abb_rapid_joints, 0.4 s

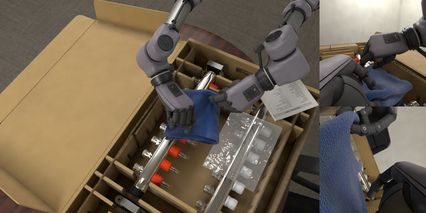R joints 40 -12 48 48 -54 -108, 693 11 121, 58 23 -78, 2 95 30, 18, tips 15 23 124, 22 69 125, 5 43 74, -11 40 66, -27 38 60. L joints 10 -11 95 31 -62 -3, 554 58 134, 6 -64 -77, -98 12 -18, 0, tips 14 -38 123, 22 -61 125, 5 -43 67, -12 -41 60, -27 -39 54. Torso joints 496. Base. Camera 974 193 883, -36 -31 -88, -53 84 -8
T_ROB_R: MoveAbsJ [40.4,-12.1,48.3,48.4,-54.4,-108.0], vmax, fine, tool0;
T_ROB_R: g_MoveTo 18.1;
T_ROB_R: Set_thumb [15.1,23.2,124.0];
T_ROB_R: Set_index [22.5,69.2,125.5];
T_ROB_R: Set_middle [5.0,43.2,74.5];
T_ROB_R: Set_ring [-11.3,40.4,66.3];
T_ROB_R: Set_little [-27.1,37.9,59.7];
T_ROB_L: MoveAbsJ [9.8,-10.7,95.3,31.4,-61.8,-3.5], vmax, fine, tool0;
T_ROB_L: g_MoveTo 0.0;
T_ROB_L: Set_thumb [13.8,-37.8,123.4];
T_ROB_L: Set_index [21.7,-61.4,124.6];
T_ROB_L: Set_middle [5.0,-43.3,67.3];
T_ROB_L: Set_ring [-11.6,-41.5,59.9];
T_ROB_L: Set_little [-27.5,-39.2,53.5];
Set_torso [495.8];
Set_base [0.0,0.0,0.0];

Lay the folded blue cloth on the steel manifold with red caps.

T_ROB_R: MoveAbsJ [40.4,-12.0,48.3,48.5,-54.4,-108.0], vmax, fine, tool0;
T_ROB_R: g_MoveTo 19.3;
T_ROB_R: Set_thumb [15.1,22.8,124.5];
T_ROB_R: Set_index [22.8,69.8,125.5];
T_ROB_R: Set_middle [5.0,43.3,74.6];
T_ROB_R: Set_ring [-11.5,40.4,65.8];
T_ROB_R: Set_little [-26.7,37.9,58.9];
T_ROB_L: MoveAbsJ [9.3,-10.5,97.1,31.3,-62.9,-2.8], vmax, fine, tool0;
T_ROB_L: g_MoveTo 20.1;
T_ROB_L: Set_thumb [15.0,-22.5,124.6];
T_ROB_L: Set_index [22.2,-71.2,125.1];
T_ROB_L: Set_middle [5.0,-43.1,74.6];
T_ROB_L: Set_ring [-11.5,-39.9,65.8];
T_ROB_L: Set_little [-27.5,-37.2,59.5];
